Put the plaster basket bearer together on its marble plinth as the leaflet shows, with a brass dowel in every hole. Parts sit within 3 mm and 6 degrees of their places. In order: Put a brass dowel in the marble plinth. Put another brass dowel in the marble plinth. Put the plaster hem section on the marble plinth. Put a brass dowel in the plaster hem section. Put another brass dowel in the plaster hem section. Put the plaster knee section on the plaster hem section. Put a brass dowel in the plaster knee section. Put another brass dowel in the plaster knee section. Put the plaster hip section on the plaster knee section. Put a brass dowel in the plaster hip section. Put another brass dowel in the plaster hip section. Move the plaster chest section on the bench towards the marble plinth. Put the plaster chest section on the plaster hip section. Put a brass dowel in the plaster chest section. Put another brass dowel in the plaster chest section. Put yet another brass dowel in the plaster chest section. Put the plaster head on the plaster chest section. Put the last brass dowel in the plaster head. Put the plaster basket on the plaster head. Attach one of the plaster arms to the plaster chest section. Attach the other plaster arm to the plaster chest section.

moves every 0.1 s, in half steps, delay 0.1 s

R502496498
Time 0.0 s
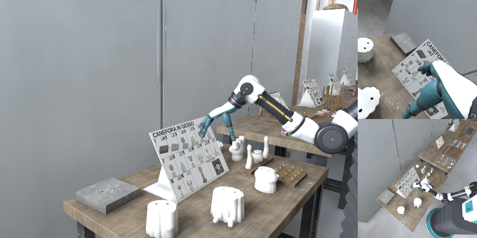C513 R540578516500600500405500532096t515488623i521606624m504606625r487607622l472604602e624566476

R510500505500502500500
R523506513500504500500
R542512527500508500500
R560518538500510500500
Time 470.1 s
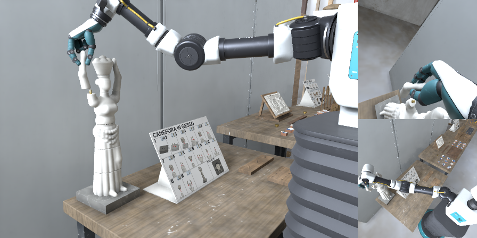C513 R423508496503600498400503495013t517533624i524559625m506560625r490543556l478542551e513498482

R507486555504546502500
R507498543504536502500
R508514527504522502500
R507524512502510500500
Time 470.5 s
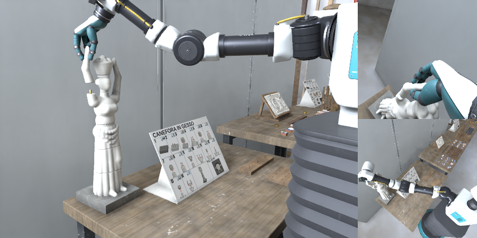C513 R422505507501600498404501529013t516533624i524559625m506561625r490543556l478542551e512496482

R506518502
R506506498
hold
R506496498
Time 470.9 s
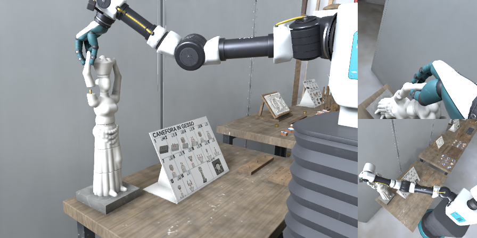C513 R422509509500600499406501533013t516533624i524559625m506561625r490543556l478542551e513499484

hold
hold
R506500498
R504504496t499516495i498493498m500491496
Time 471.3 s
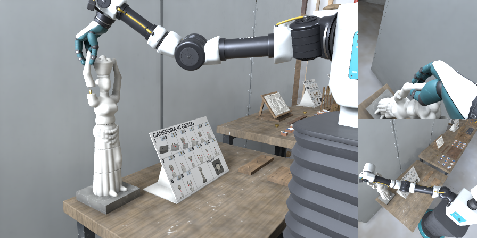C513 R422509509501600499406501533013t516533624i524559625m506561625r490543556l478542551e513499484

R504506494
R504508494
R504508496
R506508498
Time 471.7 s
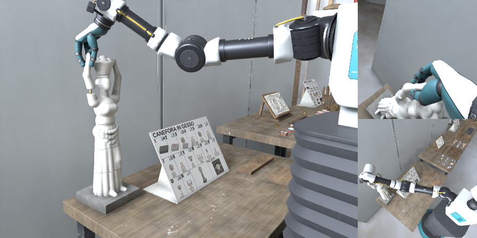C513 R422511508501600499405501533013t515533624i524559625m506561625r490543556l478542551e514501484

R508508500
R504496498
R502496498
hold
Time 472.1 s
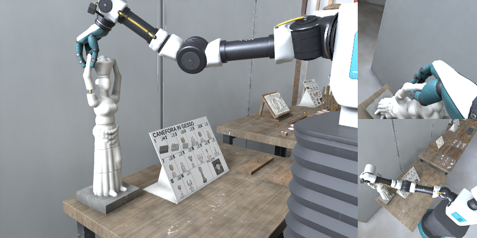C513 R423511509500600499406500533013t515533624i524559625m506561625r490543556l478542551e514501485

R504498498
hold
hold
R506488498
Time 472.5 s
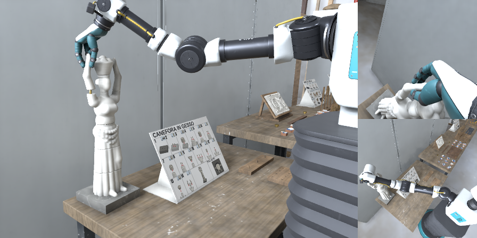C513 R422511508501600499405501533013t515533624i524559625m506561625r490543556l478542551e514501485

R504480498500500502500
R498480500498500504500
R490490501498500508500
R488496501498500508500
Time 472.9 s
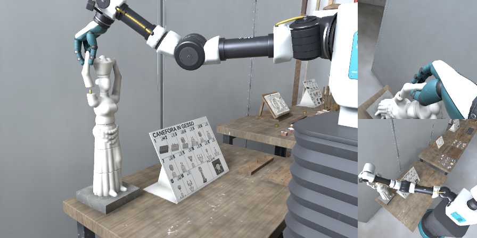C513 R421509509499600498406500533013t515533624i524559625m506561625r490543556l478542551e513499483

R490500499498500506500
R494498498498500504500
R500498498
Rt502516495m500490495
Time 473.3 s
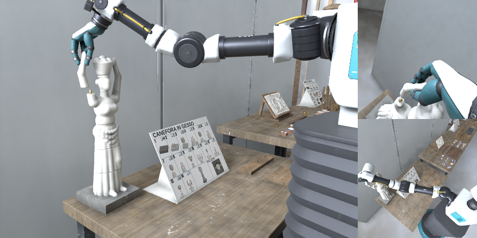C513 R418509509496600497406497533013t515533624i524559625m506561625r490543556l478542551e512497482

hold
hold
hold
R508496498
R510496499
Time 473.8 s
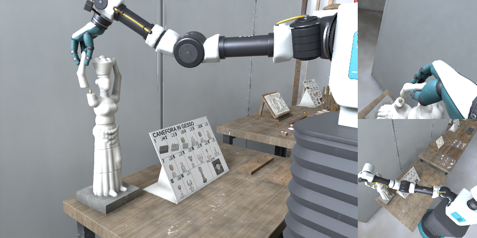C513 R418509509495600497406497533013t515532624i524559625m506561625r490543556l478542551e512497482

R512496499
hold
hold
hold
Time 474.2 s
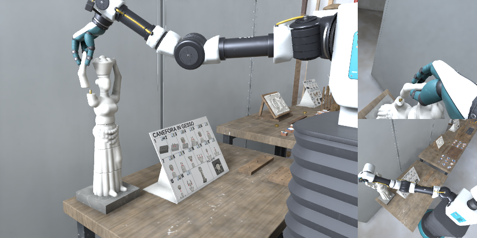C513 R419509509495600497406497533013t515532624i524559625m506561625r490543556l478542551e513499483

hold
R510498499
R516498499
R518500499
R518498499
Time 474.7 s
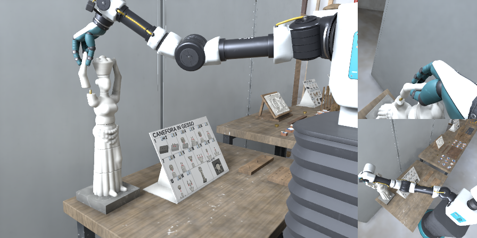C513 R419510509495600497406497533013t515532624i524559625m506561625r490543556l478542551e514500485

R518498497
R518498499
R518500497
R514502497
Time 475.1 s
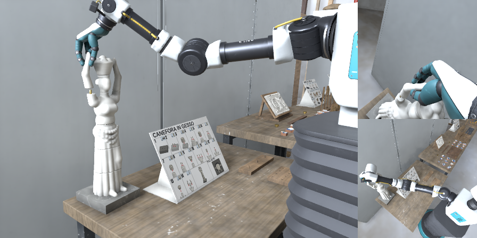C513 R422510509495600497406496533013t515532624i524559625m506561625r490543556l478542551e516503490

R508506496
R506506498
R506508498
R504508500
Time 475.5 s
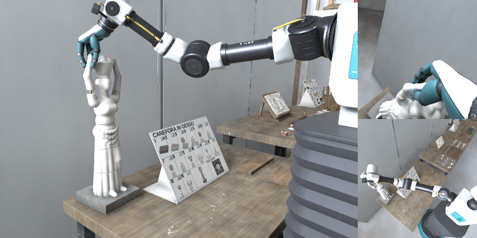C513 R423511508495600497406497533013t515532624i524559625m506561625r490543556l478542551e518505494

R504508500
R506506500
R508506498
R506506498
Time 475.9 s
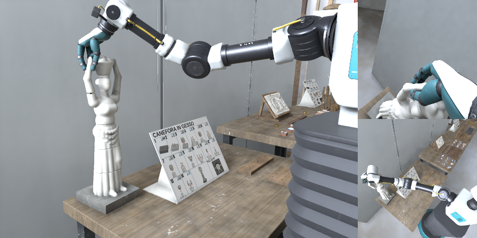C513 R423514509495600497406497533013t515532624i524559625m506561625r490543556l478542551e519506496

R506508498
R506508496
R504510496
R502496498
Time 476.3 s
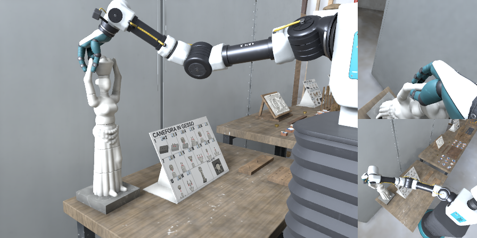C513 R424515509495600497406496533013t515532624i524559625m506561625r490543556l478542551e521506498

hold
R502498498
hold
hold
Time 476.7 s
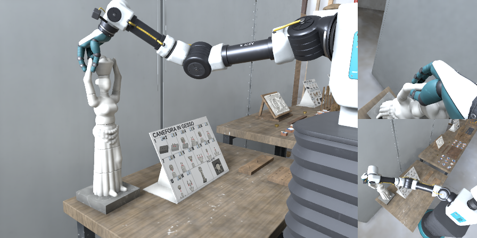C513 R423515509495600497406497533013t515532624i524559625m506561625r490543556l478542551e520506497

hold
R504498496t500509498i500497499m500495498
R504496496500502500500t500501500i500499500m500499500
Rt500498500i500502500m500502500
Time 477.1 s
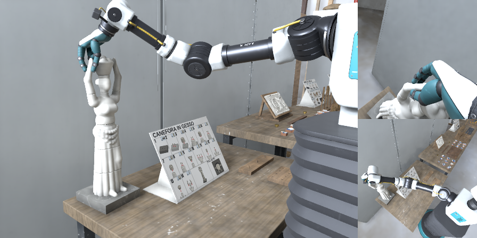C513 R423515509495600497406497533013t515532624i524559625m506561625r490543556l478542551e520506497

R504492498500500500500t500496500i500504500m500504500
R504472500t500491500i500511500m500509500r500499502l500499501
R504450500t500487500i500515500m500514500r500499504l501498503
R504428498t500491500i499511500m500510500r500498507l501498506
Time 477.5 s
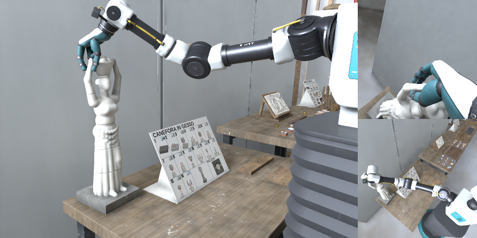C513 R423513509495600496406497533022t515527625i524564625m506566625r490543556l478542551e519505495

R504420494m500505500l500499503
R505430490i500501500r500499503l500500502
R505448484r500500502l500500502
R500474470502498500500r500500502
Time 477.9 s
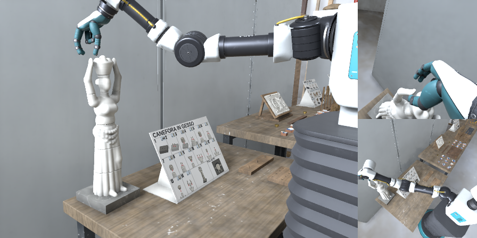C513 R423499508495600496406497533042t515519625i523575625m506575625r490540563l478540556e513495483

R495494450r500500502
R490504427r500500502l500500502
R487504409498500500500
R488506401
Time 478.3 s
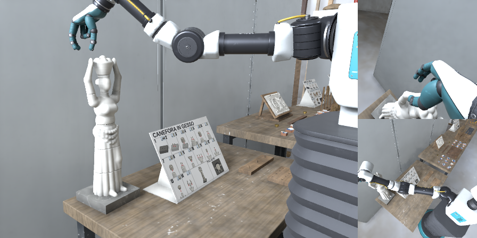C513 R421497499495600497405497532042t515518625i524575625m506575625r490540565l478540558e511494476

R492506403500502500500l501499501
R495504422
R497500446
R500498474
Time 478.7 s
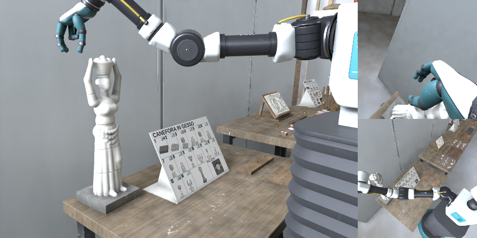C513 R419498479496600497406497533042t515518625i524575625m506575625r490540566l479539560e509496464

hold
hold
hold
hold
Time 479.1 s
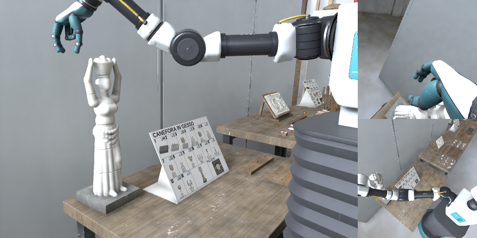C513 R418499476496600496406497533042t515518625i524575625m506575625r490540566l479539560e509496462

hold
hold
R504496498
hold
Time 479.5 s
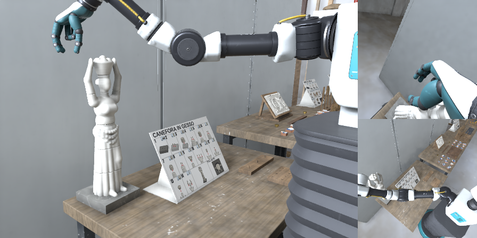C513 R418499476496600496406497533042t515518625i524575625m506575625r490540566l479539560e509496462

hold
hold
hold
hold
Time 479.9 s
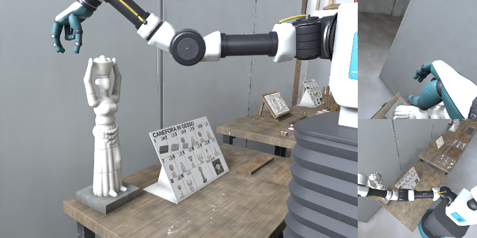C513 R418499476496600496406497533042t515518625i524575625m506575625r490540566l479539560e509496462

done
